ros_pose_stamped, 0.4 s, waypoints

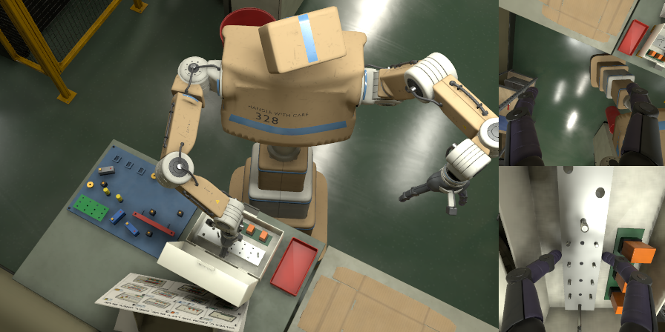R 392 -159 55, -2 -2 -100, -92 40 1, 59, tips 0 -38 146, 0 37 146. L 378 375 517, 0 0 -100, 0 -100 0, 126, tips 0 75 146, 0 -74 147. Base. Camera 882 -37 1718, -43 -5 -90, -8 100 -1
right_pose: {position: {x: 0.3920, y: -0.1592, z: 0.0548}, orientation: {x: 0.546, y: -0.837, z: 0.005, w: 0.013}}
right_gripper: {position: 0.0590}
right_thumb: {thumb_x: 0.0000, thumb_y: -0.0382, thumb_z: 0.1459}
right_index: {index_x: 0.0000, index_y: 0.0373, index_z: 0.1464}
left_pose: {position: {x: 0.3782, y: 0.3748, z: 0.5167}, orientation: {x: 1.000, y: 0.000, z: -0.001, w: 0.001}}
left_gripper: {position: 0.1261}
left_thumb: {thumb_x: 0.0000, thumb_y: 0.0745, thumb_z: 0.1460}
left_index: {index_x: 0.0000, index_y: -0.0741, index_z: 0.1465}
base: {forward: 0.0000, left: 0.0000, turn_left: 0.000}

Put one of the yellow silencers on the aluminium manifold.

right_pose: {position: {x: 0.3891, y: -0.1666, z: 0.0930}, orientation: {x: 0.546, y: -0.837, z: 0.004, w: 0.013}}
right_gripper: {position: 0.0594}
right_thumb: {thumb_x: 0.0000, thumb_y: -0.0384, thumb_z: 0.1459}
right_index: {index_x: 0.0000, index_y: 0.0380, index_z: 0.1464}
left_pose: {position: {x: 0.3783, y: 0.3750, z: 0.5167}, orientation: {x: 1.000, y: 0.000, z: 0.000, w: 0.001}}
